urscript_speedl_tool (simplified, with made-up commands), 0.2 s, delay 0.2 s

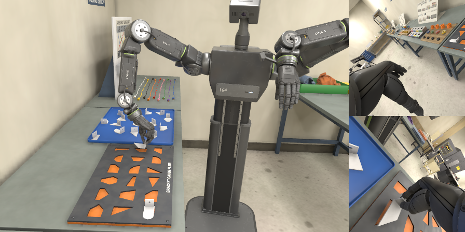R -106 515 1041, -4 99 -16, 100 3 -6, 0, tips 13 32 104, 21 43 106, 4 43 105, -8 36 47, -19 35 42. L 357 247 830, 0 100 0, 18 0 98, 81, tips 13 10 103, 18 -89 104, 3 -90 105, -11 -90 102, -24 -88 86. Base. Camera 571, 1 35 94, 100 -4 0

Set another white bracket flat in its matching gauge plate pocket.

right: speedl(in_tool([0.000, -0.002, 0.000, 0.00, 0.00, 0.00]), a=5)
right: rq_move(255)
right: set_thumb([0.000, 0.000, 0.000])
right: set_index([0.000, 0.000, 0.000])
right: set_middle([0.000, 0.000, 0.000])
right: set_ring([0.000, 0.000, 0.000])
right: set_little([0.000, 0.000, 0.000])
left: speedl(in_tool([0.000, 0.000, 0.000, 0.00, 0.00, 0.00]), a=5)
left: rq_move(0)
left: set_thumb([0.000, 0.000, 0.000])
left: set_index([0.000, 0.000, 0.000])
left: set_middle([0.000, 0.000, 0.000])
left: set_ring([0.000, 0.000, 0.000])
left: set_little([0.000, 0.000, 0.000])
set_base([0.000, 0.000, 0.00])
